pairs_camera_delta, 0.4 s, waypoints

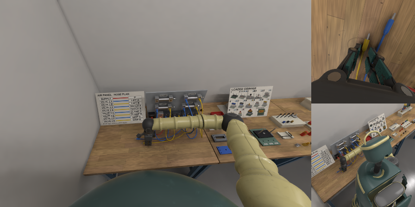R -59 305 824, -6 73 68, -4 -68 73, 24. Head 6 43. Camera 811, 0 -73 -68

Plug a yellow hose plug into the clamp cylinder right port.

position x=+0 y=+3 z=+3 | head pan=-0.1 tilt=-0.1
